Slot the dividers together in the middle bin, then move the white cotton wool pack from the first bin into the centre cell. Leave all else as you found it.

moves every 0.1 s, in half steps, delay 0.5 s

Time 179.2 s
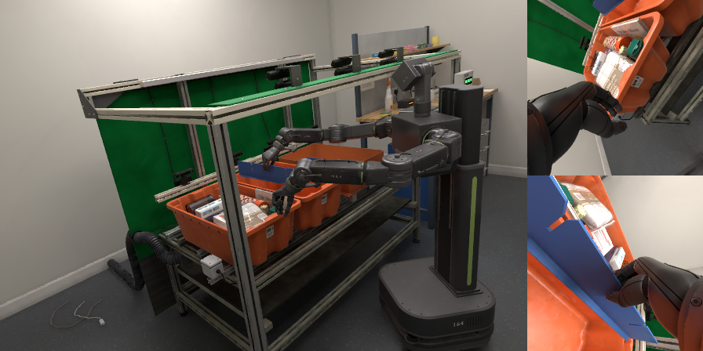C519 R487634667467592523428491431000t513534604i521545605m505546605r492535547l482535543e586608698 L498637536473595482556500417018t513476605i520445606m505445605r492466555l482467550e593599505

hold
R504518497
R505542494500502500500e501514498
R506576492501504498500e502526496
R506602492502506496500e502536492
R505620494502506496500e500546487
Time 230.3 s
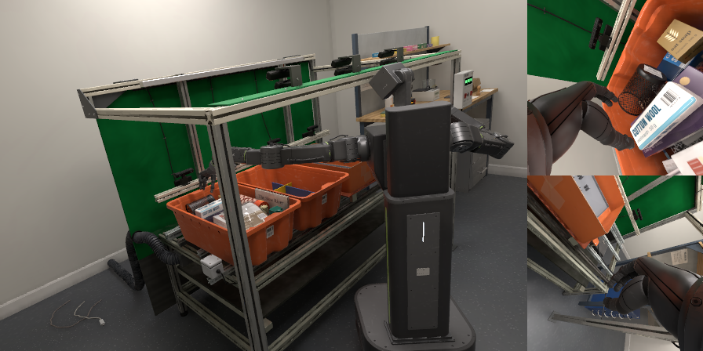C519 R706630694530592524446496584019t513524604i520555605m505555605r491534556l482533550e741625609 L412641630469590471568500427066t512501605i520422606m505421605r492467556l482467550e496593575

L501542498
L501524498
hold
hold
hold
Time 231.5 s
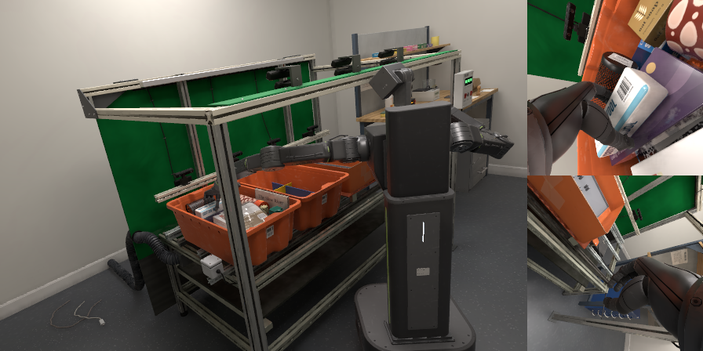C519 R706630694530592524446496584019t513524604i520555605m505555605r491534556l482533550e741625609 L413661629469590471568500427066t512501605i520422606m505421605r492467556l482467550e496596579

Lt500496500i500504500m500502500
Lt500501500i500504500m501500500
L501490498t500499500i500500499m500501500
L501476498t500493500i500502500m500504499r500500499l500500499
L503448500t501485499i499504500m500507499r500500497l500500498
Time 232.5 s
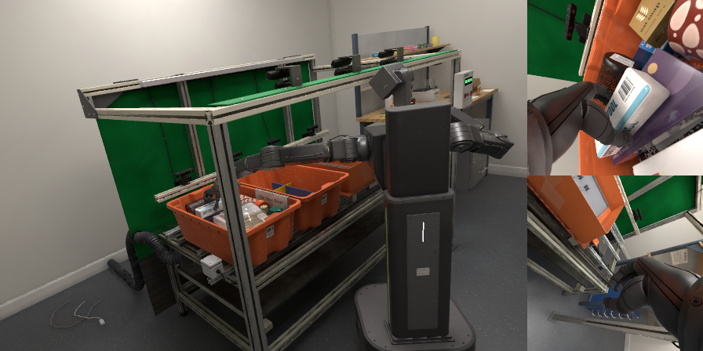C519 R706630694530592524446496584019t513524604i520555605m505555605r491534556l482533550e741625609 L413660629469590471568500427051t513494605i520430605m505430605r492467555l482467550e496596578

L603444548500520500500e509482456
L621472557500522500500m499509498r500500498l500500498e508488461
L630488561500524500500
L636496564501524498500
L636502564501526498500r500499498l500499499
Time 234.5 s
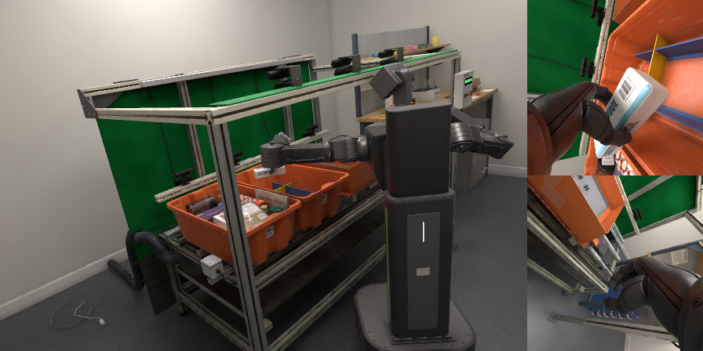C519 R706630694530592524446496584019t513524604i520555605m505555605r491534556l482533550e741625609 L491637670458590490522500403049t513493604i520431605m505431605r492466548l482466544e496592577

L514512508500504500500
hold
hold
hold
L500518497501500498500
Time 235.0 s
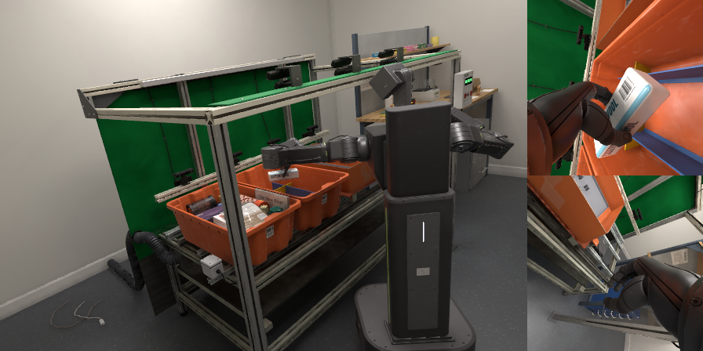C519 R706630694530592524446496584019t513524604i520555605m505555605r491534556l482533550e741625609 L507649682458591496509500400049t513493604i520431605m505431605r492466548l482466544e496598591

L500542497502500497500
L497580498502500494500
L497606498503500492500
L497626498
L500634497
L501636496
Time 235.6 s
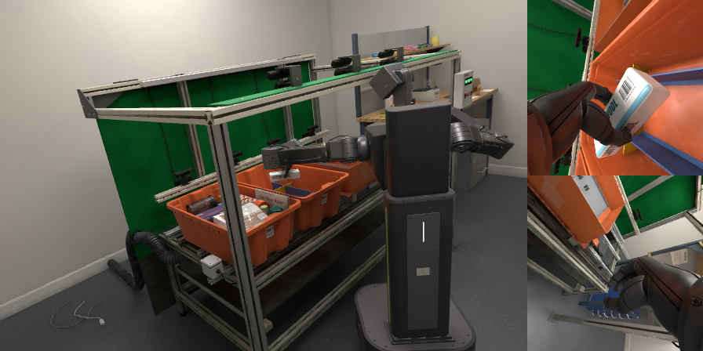C519 R706630694530592524446496584019t513524604i520555605m505555605r491534556l482533550e741625609 L508650683458591497508500400049t513493604i520431605m505431605r492466548l482466544e496599593

L502630497
L502610497
L502586497
L500560497
L500538497e508514519
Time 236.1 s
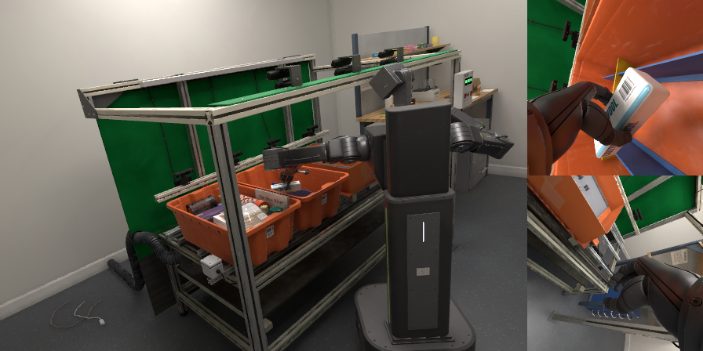C519 R706630694530592524446495584019t513524604i520555605m505555605r491534556l482533550e741625609 L507670683461592498508501400049t513493604i520431605m505431605r492466548l482466544e497603596

L501522498
hold
hold
hold
hold
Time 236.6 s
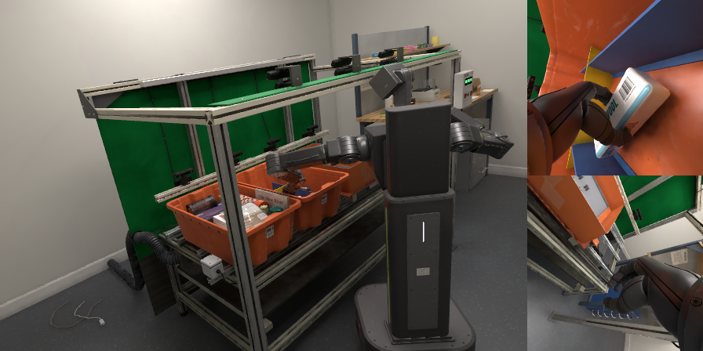C519 R706630694530592524446496584019t513524604i520555605m505555605r491534556l482533550e741625609 L507692683461592498508501400049t513493604i520431605m505431605r492466548l482466544e499611602

Lt500488499i499505500m501506499r500499499l500499499
L501494498t500496500i500502500m500502500r500499500l500500499
L501482498t500501500i500499500m500499500r500501500l500500501
L501464498t500501500i500499500r500501500l500501501
L501436498t500501500i500498500m500498500
L502412497t500502500i500497500m500498500
L502388497t500505500i500494500m500494500r500500501l500500501
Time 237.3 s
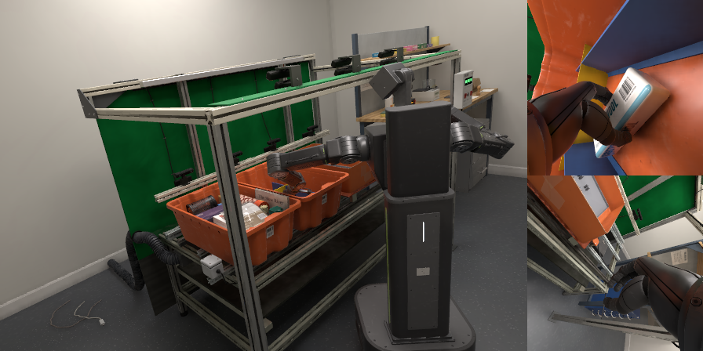C519 R706630694530592524446496584019t513524604i520555605m505555605r491534556l482533550e741625609 L507695683461592498508501400050t513493604i520431605m506431605r492465547l482465543e500611603

L502370497t500507500i500491500m500491500r500500503l501501502
L502360494r500500506l501501504
L503356490
L506358477l500500503
L511362460m500499500r500500502
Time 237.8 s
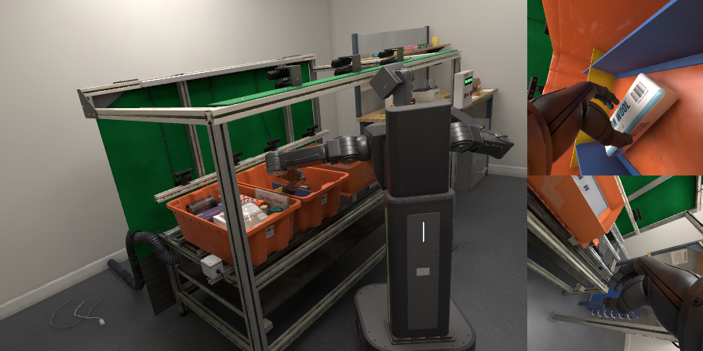C519 R706630694530592524446496584019t513524604i520555605m505555605r491534556l482533550e741625609 L507687683461592498508501400054t513495604i520428605m505429605r492466548l481466544e499608601

L517372440
L521384425r500500502l500500501
L521406425e499474433
L518428435
L512456459
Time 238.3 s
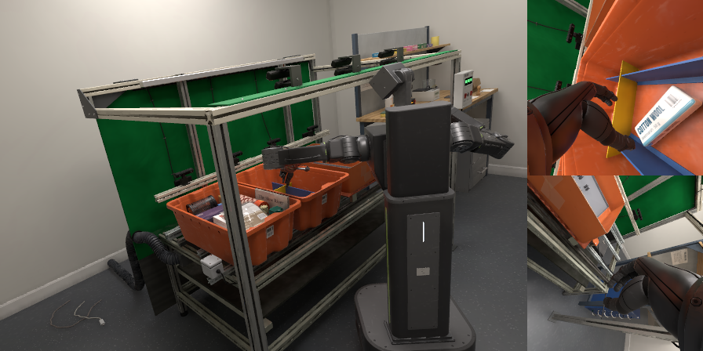C519 R706630694530592524446496584019t513524604i520555605m505555605r491534556l482533550e741625609 L508660681461592498508501400070t512502604i520420605m505420605r492466553l482467548e496600592

L507478478
hold
hold
L500498497
hold
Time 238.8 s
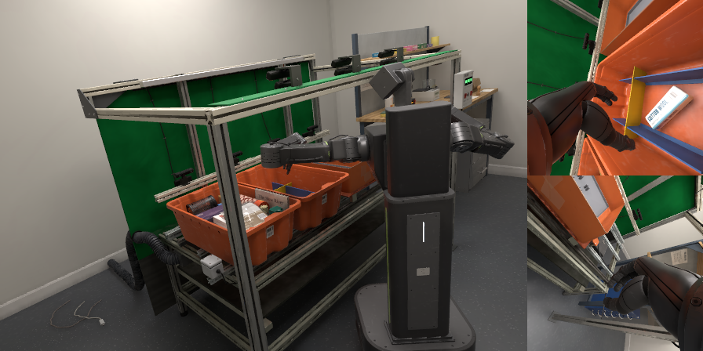C519 R706630693530592524446495584019t513524604i520555605m505555605r491534556l482533550e741625609 L512638669461592499507502400071t512502604i520420605m505419605r492466556l482467549e496593579

hold
hold
hold
hold
hold
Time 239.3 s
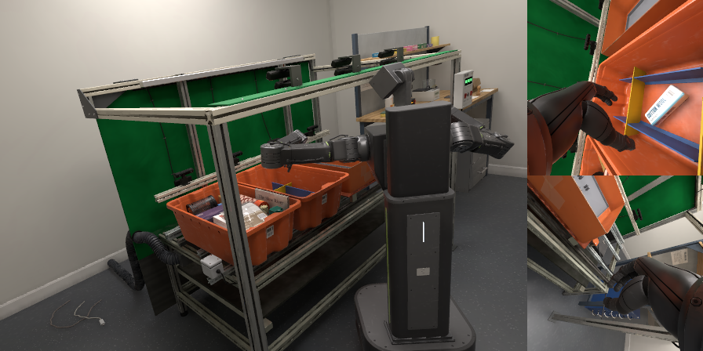C519 R706630694530592524446496584019t513524604i520555605m505555605r491534556l482533550e741625609 L512636666461592498508501400071t512502604i520420605m505419605r492466556l482467550e496592577

hold
hold
hold
hold
hold
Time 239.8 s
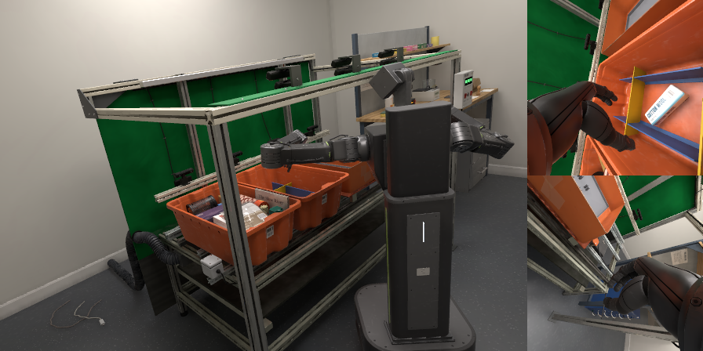C519 R706630694530592524446495584019t513524604i520555605m505555605r491534556l482533550e741625609 L512636666461592498508501400071t512502604i520420605m505419605r492466556l482467550e496592577

done
